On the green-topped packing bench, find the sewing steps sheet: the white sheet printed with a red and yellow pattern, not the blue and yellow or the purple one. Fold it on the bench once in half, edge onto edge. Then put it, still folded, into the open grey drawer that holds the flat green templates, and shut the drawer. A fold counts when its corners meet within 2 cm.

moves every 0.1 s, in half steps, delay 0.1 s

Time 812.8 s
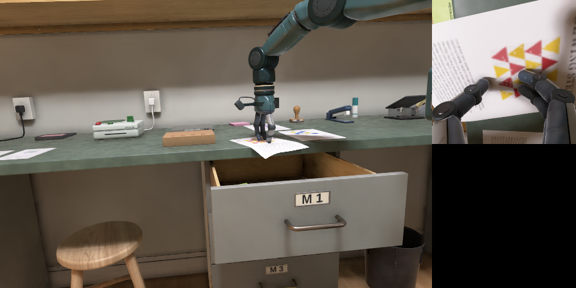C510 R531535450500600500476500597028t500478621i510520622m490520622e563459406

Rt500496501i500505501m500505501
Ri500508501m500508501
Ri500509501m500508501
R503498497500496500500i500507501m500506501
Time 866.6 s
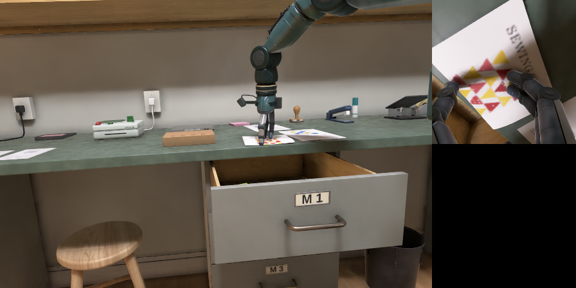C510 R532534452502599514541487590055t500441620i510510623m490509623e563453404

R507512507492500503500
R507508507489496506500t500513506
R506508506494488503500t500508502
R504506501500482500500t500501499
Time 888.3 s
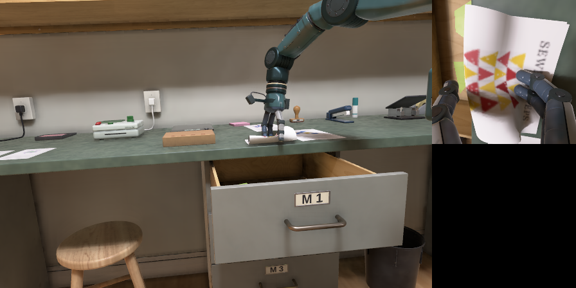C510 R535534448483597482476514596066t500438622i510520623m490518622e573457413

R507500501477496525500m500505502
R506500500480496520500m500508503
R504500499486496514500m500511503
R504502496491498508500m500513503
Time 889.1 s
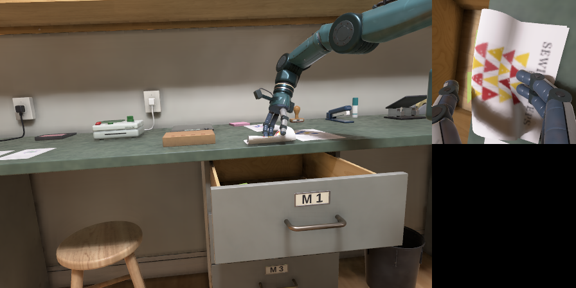C510 R536532449467588465469525592068t500438622i510520623m490521624e580472418

Rm500514501
R501504499m500513501
R501500499m500512501
R501498499m500509501
R503496497m500503501
R503496497m500497501
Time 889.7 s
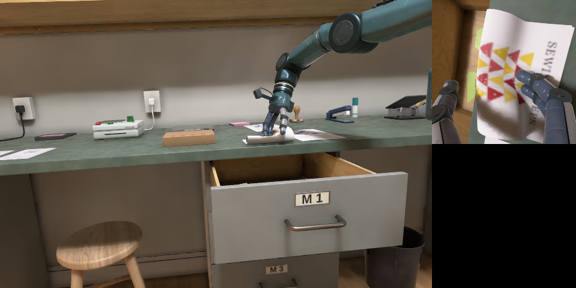C510 R536532449467588465469526592072t500438622i510520623m490528624e580471418

R503496497m500497500
Rm500497500
hold
R503500497
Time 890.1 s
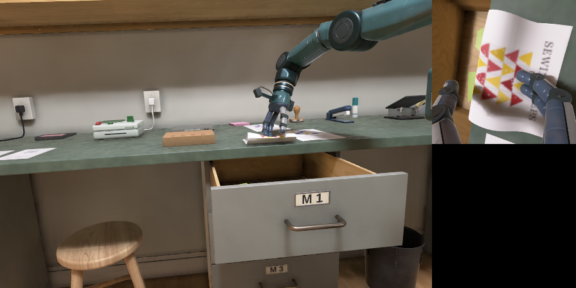C510 R536531449467588465469526592070t500438622i510520623m490525624e580470418

hold
hold
R503500497
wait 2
R504498496
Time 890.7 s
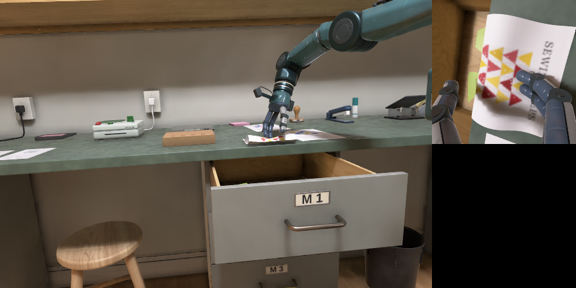C510 R536531449467588465469526592070t500438622i510520623m490525624e580470418

hold
hold
R501502496
hold
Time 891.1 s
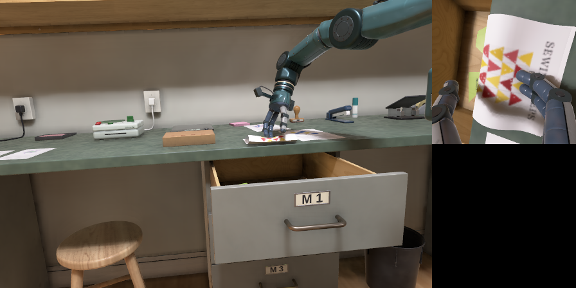C510 R536531449467588465469526592070t500438622i510520623m490525624e580469418

R500500497501504499500
R499500496506510497500
R499502493507518496500
R499502493509524492500
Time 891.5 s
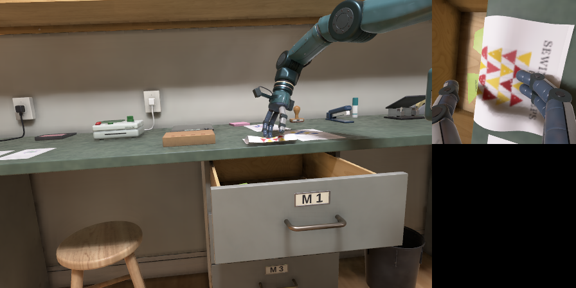C510 R535531448467589468475524594070t500438622i510520623m490525624e580465418

R496502493510528490500
R496502493511530492500
R497502492511528492500
R496502493511528492500
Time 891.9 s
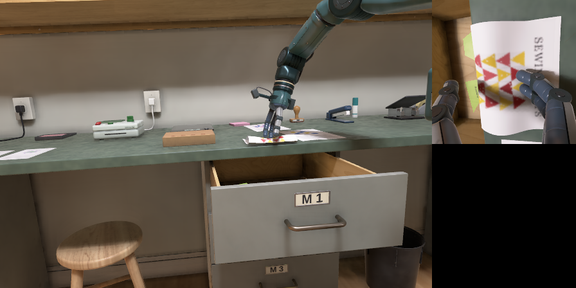C510 R534532448468593482497518598070t500438622i510521623m490525624e578453414

R494504494513530490500
R494504494511528489500
R496504493510528490500
R496504493511528492500
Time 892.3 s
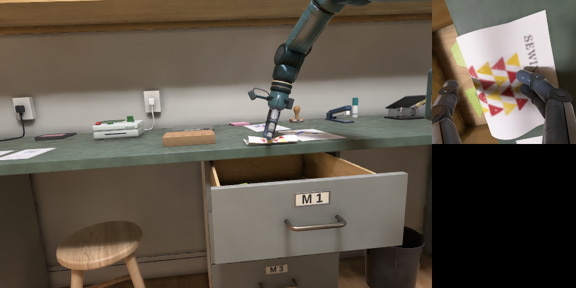C510 R533532447473596497520509598070t500438622i510521623m490525624e575446409

R496504496511530492500
R496504496510530490500
R496504496510526490500
R496504496509518494500
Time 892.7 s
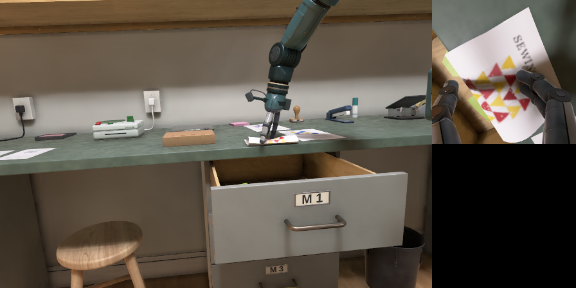C510 R532533446481598511543498590070t500438622i510521623m490525624e569443404

R499502496506512497500
hold
hold
hold
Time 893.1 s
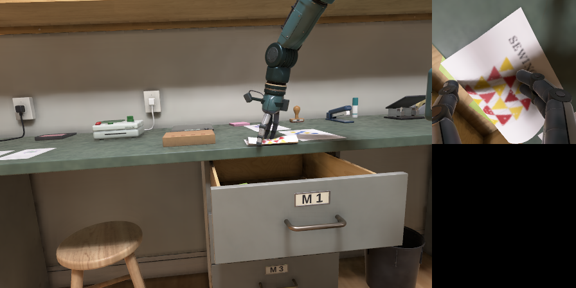C510 R531534446483598514548495588070t500438622i510521623m490525624e568442402

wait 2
R504502499499492496500
R506502497497484492500
R506502494496474490500
R507500493496468490500
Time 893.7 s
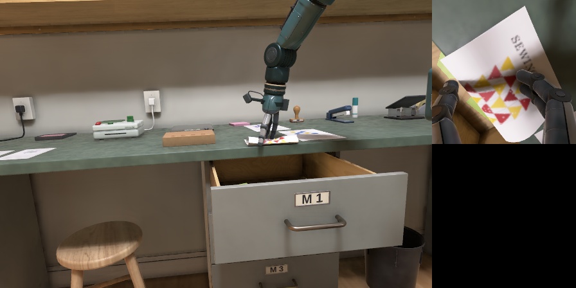C510 R532534446486598512542495590070t500438622i510521623m490525624e568443403

R501500499501508504500
hold
hold
hold
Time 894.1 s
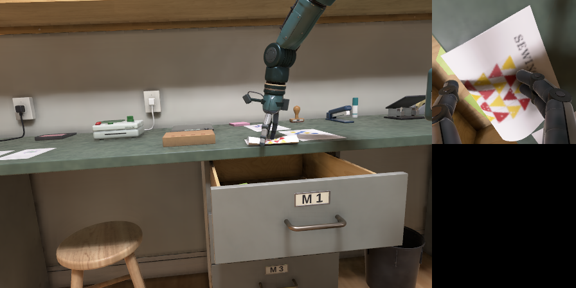C510 R532534446486598512540495591070t500438622i510521623m490525624e568443403

hold
Rt500509501i500513500m500515499
Rt500516502i500522501m500520500
Rt500516502i500521501m500520499
Rt500515500i500517499
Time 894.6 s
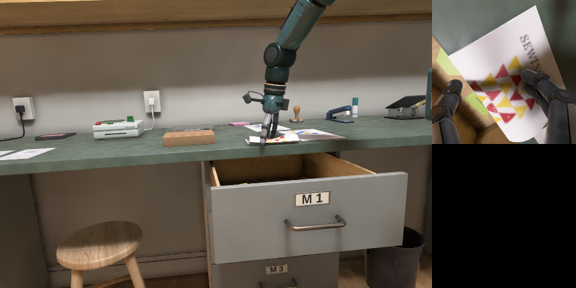C510 R532534446486598512540495591072t500446623i510530624m490535624e568443403

Rt500513499
hold
Rt500505499
hold
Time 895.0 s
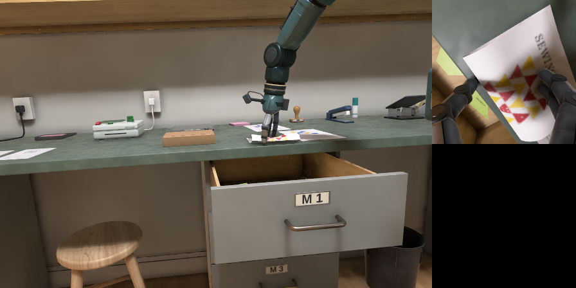C510 R532534446486598512540495591068t500464623i510547623m490547623e568443403

hold
R503500497499494496500
R501502496499486493500
R503502494497478492500
R504502493496474490500
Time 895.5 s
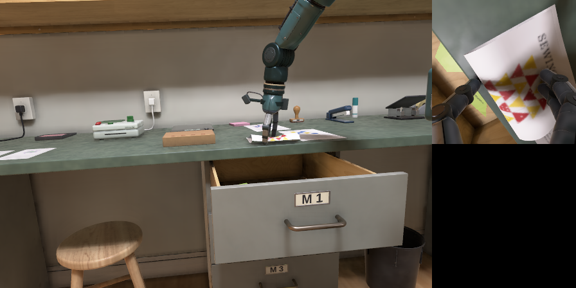C510 R532534446488599510535494593068t500465622i510547623m490547623e567444403

R504502496496472490500
R504502496496472490500
R506502494496472490500
R504502496496472490500
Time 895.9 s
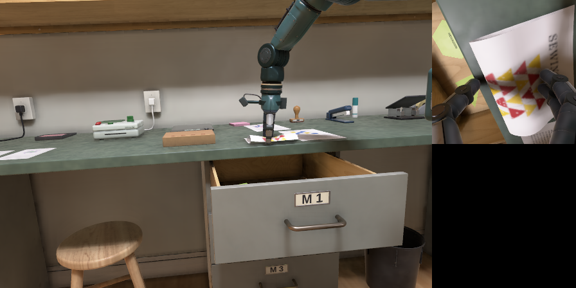C510 R532534445494600505515496599068t500465622i510547623m490547623e566447404

R504500496497478492500
R503500497499484493500
hold
R503502497
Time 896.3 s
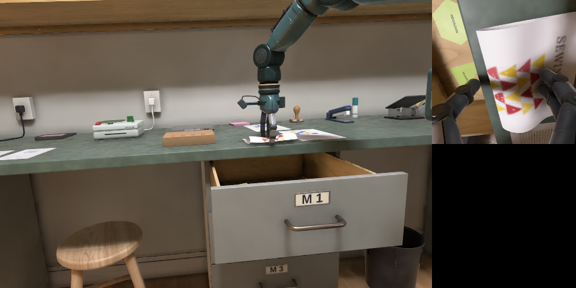C510 R533534444501600502496498600068t500465622i510547623m490547623e565450404

hold
hold
R501498499494498500500
R503496500492498500500
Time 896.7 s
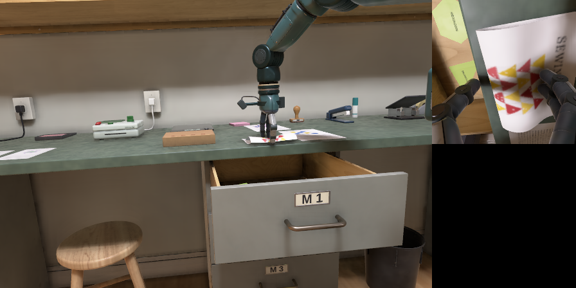C510 R533534444501600501496499600068t500465622i510547623m490547623e565450404

R503496500490500501500
R503498500490500501500
R504500499494498500500
R503500497
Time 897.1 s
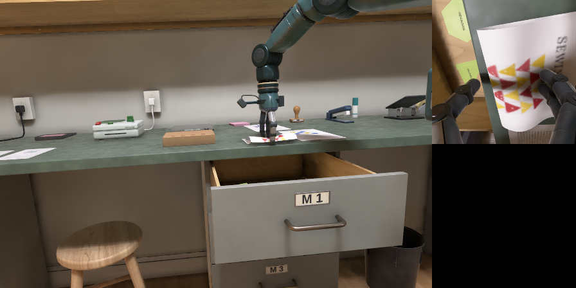C510 R533533444500600494495506600068t500465622i510547623m490547623e566453406

hold
hold
Rt500511500
Rt500512500
hold
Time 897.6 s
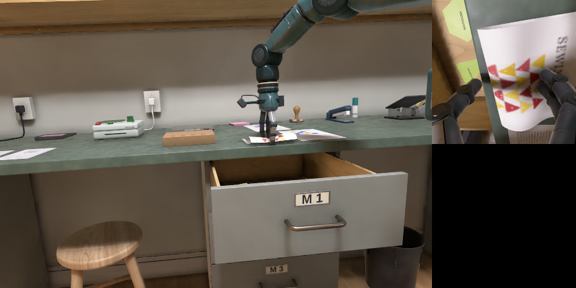C510 R533533444501600494495506600063t500469623i510547623m490547623e566453406

hold
hold
hold
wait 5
R503502500
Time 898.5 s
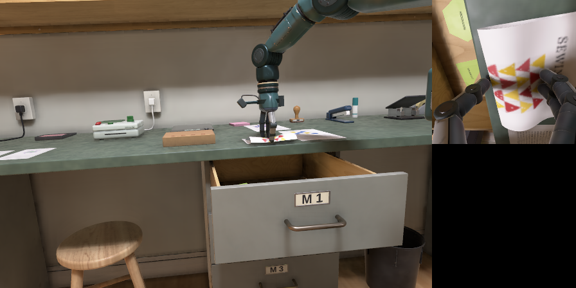C510 R533533444501600494495506600056t500476623i510547623m490547623e566453406

hold
R501500499
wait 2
Ri500492500m500492500
Ri500485500m500485500
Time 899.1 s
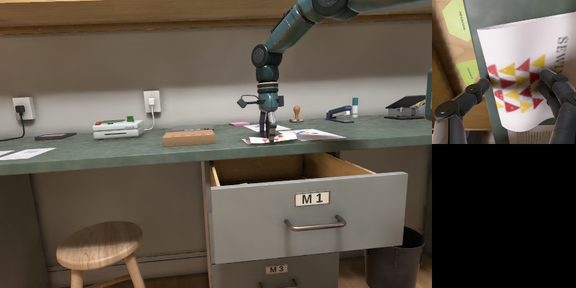C510 R533534444501600494495506600056t500476622i510547623m490547623e566454406

hold
hold
hold
hold
